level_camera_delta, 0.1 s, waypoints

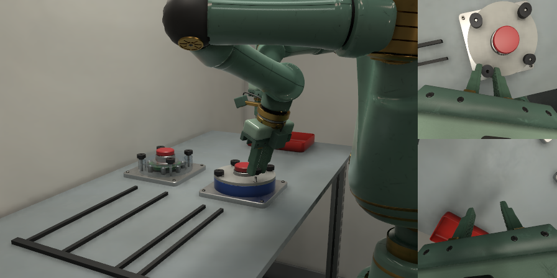R 174 247 1257, 0 100 0, -92 0 -38, 50. L 109 295 937, -19 95 24, 79 0 61, 22. Base. Camera 1195, 0 24 97, 100 0 0

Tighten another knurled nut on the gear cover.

R500500500500501500500 L500502499500500500478 B500500500
